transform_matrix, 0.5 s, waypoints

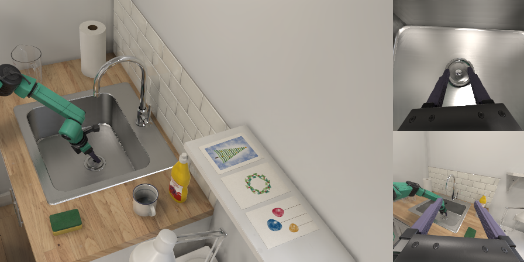R 318 13 1279, 39 92 -7, 92 -38 4, 80. L 408 544 782, 25 36 -90, 81 -58 0, 44. Camera 1007 -629 2261, -12 71 -70, 95 29 13
right matrix: -0.006 0.923 0.386 0.318 0.081 -0.384 0.920 0.013 0.997 0.037 -0.073 1.279; gripper: 0.080
left matrix: 0.524 0.814 0.250 0.408 0.732 -0.581 0.357 0.544 0.435 -0.004 -0.900 0.782; gripper: 0.044

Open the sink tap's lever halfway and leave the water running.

right matrix: -0.007 0.922 0.386 0.318 0.080 -0.384 0.920 0.012 0.997 0.038 -0.071 1.279
left matrix: 0.379 0.860 0.342 0.514 0.581 -0.509 0.635 0.564 0.720 -0.042 -0.692 0.932
